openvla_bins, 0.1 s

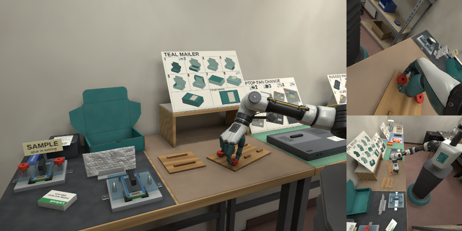R 230 168 861, 2 96 26, -78 18 -59, 14, tips 15 26 124, 15 68 125, 6 43 71, -10 40 63, -21 39 57. Base. Camera 427, -1 -96 -27

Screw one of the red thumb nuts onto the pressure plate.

128 126 127 128 128 128 1 128 128 128 128 128 128 128 128 128 128 128 127 128 128 128 128 128 128
